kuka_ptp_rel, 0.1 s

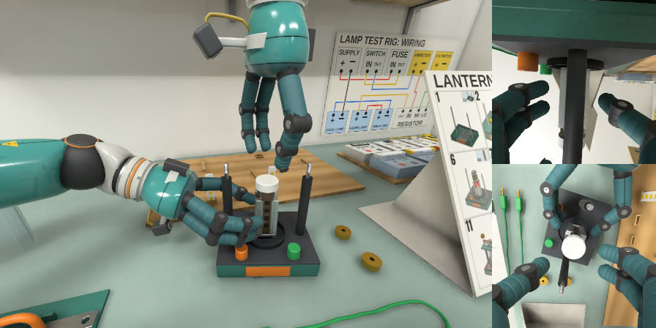R joints 113 55 -101 108 108 -70 64, 420 -120 992, 0 0 -100, 100 8 0, 50, tips 0 -34 145, 12 33 147, -12 33 146. L joints 60 31 -63 76 -47 52 5, 426 -95 893, -25 -90 -34, 96 -27 0, 50, tips 0 34 145, 12 -33 146, -12 -33 146. Torso joints 486. Base. Head -16 24. Camera 197 -25 1077, 88 -25 -41, -27 -96 0

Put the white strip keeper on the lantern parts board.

R: GRIP(49.4)
L: PTP_REL {A1 -0.02, A2 -0.22, A3 -0.06, A4 -0.16, A5 -0.06, A6 -0.08, A7 -0.05}
L: GRIP(50.4)
